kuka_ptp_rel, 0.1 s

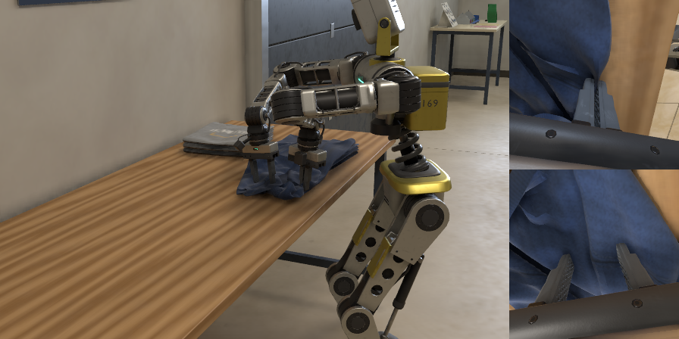R joints 82 37 -104 103 -93 73 13, 391 -127 821, -12 6 -99, 78 -61 -13, 55. L joints 87 6 -112 116 -108 72 -18, 272 -32 828, 7 -3 -100, -73 68 -7, 3. Torso joints 402. Base. Camera 499 1877 1457, -4 -96 -29, -100 4 -1

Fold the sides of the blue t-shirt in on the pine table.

L: PTP_REL {A1 0.33, A2 0.29, A3 0.31, A4 0.62, A5 0.23, A6 0.32, A7 0.68}
L: GRIP(5.3)
